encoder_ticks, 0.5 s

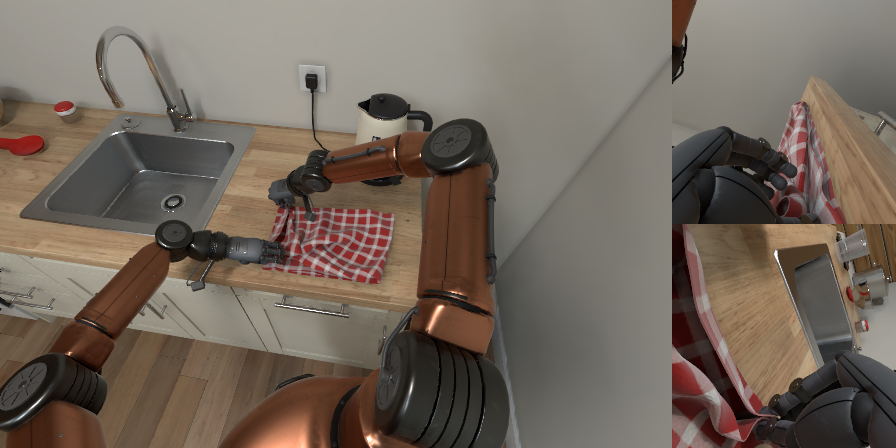R joints -130 -58 -134 95 -90 18 -7, 584 -266 39, 24 -20 -95, 70 71 3, 0, tips 13 30 105, 18 40 105, 3 39 106, -11 39 103. L joints 22 101 71 70 -43 63 -103, 452 -151 35, -3 -52 -85, 64 65 -42, 32, tips 13 -17 104, 18 -62 105, 3 -62 105, -11 -62 102. Torso joints 215. Head -36 52. Camera 41 -44 687, 50 -36 -79, -59 -81 0
572,1390,523,3134,1021,2250,1969,0,13,30,105,18,40,105,3,39,106,-11,39,103,2296,3203,2858,2844,1560,2767,873,32,13,-17,104,18,-62,105,3,-62,105,-11,-62,102,215,1640,2641

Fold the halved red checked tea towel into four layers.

572,1390,523,3134,1020,2250,1970,0,19,71,78,14,16,90,5,26,97,-11,39,103,2276,3211,2861,2812,1563,2773,864,18,13,-24,105,18,-54,105,3,-53,105,-11,-54,102,215,1640,2641
